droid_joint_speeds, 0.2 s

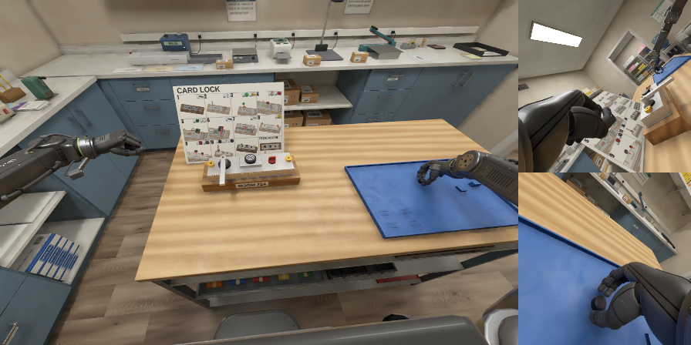R joints 73 71 -99 47 106 -31 -4, 517 -668 22, 0 0 -100, 91 -42 0, 31, tips 13 18 105, 20 61 105, 5 61 105, -9 34 56, -18 33 50. L joints 78 59 -92 56 -4 68 76, 597 319 171, 29 -62 -73, -24 69 -68, 0, tips 29 -54 85, 17 -35 54, 4 -34 54, -8 -32 49, -19 -32 46. Torso joints 783. Base. Head -5 48. Camera 132 -7 551, 66 -6 -74, -9 -100 0

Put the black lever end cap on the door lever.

[0.00, 0.00, 0.00, 0.00, 0.00, 0.00, 0.00, 0.74, 0.000, 0.011, 0.000, 0.000, -0.014, 0.000, 0.000, -0.011, 0.000, 0.000, 0.000, 0.000, 0.000, 0.000, 0.000, 0.00, 0.00, 0.00, 0.00, 0.00, 0.00, 0.00, 1.00, 0.000, 0.000, 0.000, 0.000, 0.000, 0.000, 0.000, 0.000, 0.000, 0.000, 0.000, 0.000, 0.000, 0.000, 0.000, 0.000, 0.000, 0.000, 0.00, 0.00, 0.00]
